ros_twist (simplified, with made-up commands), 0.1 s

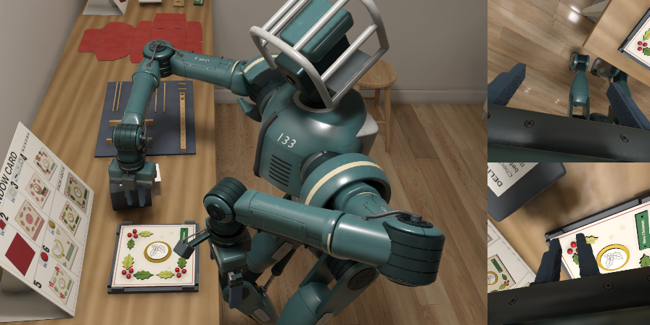R 431 -157 100, 0 1 -100, -90 43 0, 21. L 323 263 259, 0 0 -100, 0 -100 0, 110. Base. Camera 527 853 1084, -28 -71 -65, -94 33 4

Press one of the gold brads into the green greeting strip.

right_twist: {linear: {x: -0.130, y: -0.276, z: 0.012}, angular: {x: 0.00, y: 0.03, z: 0.10}}
right_gripper: {position: 0.021}
left_twist: {linear: {x: 0.000, y: 0.000, z: 0.000}, angular: {x: 0.00, y: 0.00, z: 0.00}}
left_gripper: {position: 0.110}
cmd_vel: {linear: {x: 0.000, y: 0.000}, angular: {z: 0.00}}
